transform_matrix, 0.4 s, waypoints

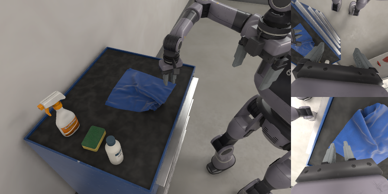R 406 -368 946, 0 1 -100, 100 -8 0, 28. L 338 -49 1228, 0 0 -100, 0 100 0, 94. Camera 756 213 1595, -24 -62 -75, -92 39 -3
right matrix: 0.077 0.997 0.004 0.406 0.997 -0.077 0.009 -0.368 0.010 0.003 -1.000 0.946; gripper: 0.028
left matrix: -1.000 -0.002 0.000 0.338 -0.002 1.000 -0.001 -0.049 0.000 -0.001 -1.000 1.228; gripper: 0.094

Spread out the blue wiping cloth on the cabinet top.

right matrix: 0.628 0.778 0.003 0.452 0.778 -0.628 0.006 -0.331 0.007 -0.001 -1.000 0.954
left matrix: -1.000 -0.001 0.000 0.338 -0.001 1.000 -0.001 -0.049 0.000 -0.001 -1.000 1.228
